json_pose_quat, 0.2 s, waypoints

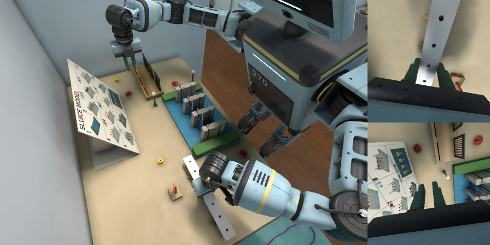R 579 -353 236, 1 0 -100, -100 1 -1, 18. L 507 219 53, 0 0 -100, 100 -1 0, 39. Base. Camera 690 380 757, -28 -54 -79, -90 44 1
{"right": {"position": [0.579, -0.353, 0.236], "rotation": [0.004, -0.705, 0.710, -0.002], "gripper": 0.018}, "left": {"position": [0.507, 0.219, 0.053], "rotation": [0.001, -0.710, -0.704, -0.001], "gripper": 0.039}, "base": [0.000, 0.000, 0.000]}

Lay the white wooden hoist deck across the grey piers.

{"right": {"position": [0.579, -0.353, 0.237], "rotation": [0.002, -0.707, 0.707, 0.002]}, "left": {"position": [0.507, 0.218, 0.150], "rotation": [-0.001, -0.707, -0.707, 0.002], "gripper": 0.030}, "base": [-0.001, 0.000, 0.000]}
